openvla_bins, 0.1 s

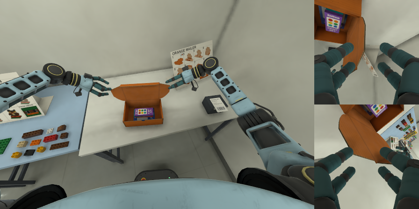R 80 -123 616, -82 29 49, -38 35 -85, 40, tips 19 -28 131, 19 28 131, -19 28 131, -19 -28 131. L -292 -94 603, 62 14 77, -49 -70 52, 39, tips 19 28 131, 19 -28 131, -19 -28 131, -19 28 131. Base. Head -4 54. Camera 654, 0 -59 -81

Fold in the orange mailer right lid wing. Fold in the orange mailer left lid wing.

131 127 131 150 129 110 92 128 128 128 128 128 128 128 128 128 128 128 128 128 128 128 128 128 128 91 128 128 128 128 128 128 128 128 128 128 128 128 128 128 128 128 128
